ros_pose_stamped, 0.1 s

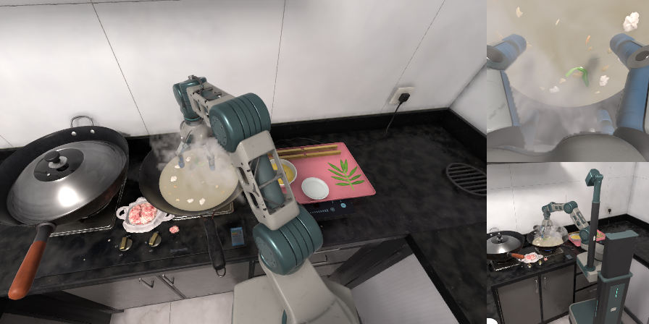R 585 345 153, 0 0 -100, 78 63 0, 144, tips 0 -81 158, 82 0 158, 0 82 158, -82 0 158. Base. Head 2 49. Camera 18 166 757, 66 2 -75, 3 -100 0
pose: {position: {x: 0.5848, y: 0.3452, z: 0.1534}, orientation: {x: 0.431, y: 0.902, z: 0.001, w: 0.000}}
gripper: {position: 0.1441}
thumb: {thumb_x: 0.0000, thumb_y: -0.0812, thumb_z: 0.1576}
index: {index_x: 0.0823, index_y: 0.0000, index_z: 0.1578}
middle: {middle_x: 0.0000, middle_y: 0.0819, middle_z: 0.1578}
ring: {ring_x: -0.0824, ring_y: 0.0000, ring_z: 0.1577}
base: {forward: 0.0000, left: 0.0000, turn_left: 0.000}
head: {pan: 0.030, tilt: 0.849}

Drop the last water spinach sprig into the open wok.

pose: {position: {x: 0.5837, y: 0.3194, z: 0.1782}, orientation: {x: 0.419, y: 0.908, z: 0.001, w: 0.000}}
gripper: {position: 0.1233}
thumb: {thumb_x: 0.0000, thumb_y: -0.0692, thumb_z: 0.1576}
index: {index_x: 0.0713, index_y: 0.0000, index_z: 0.1578}
middle: {middle_x: 0.0000, middle_y: 0.0709, middle_z: 0.1578}
ring: {ring_x: -0.0714, ring_y: 0.0000, ring_z: 0.1577}
base: {forward: 0.0001, left: 0.0000, turn_left: 0.000}
head: {pan: 0.032, tilt: 0.848}
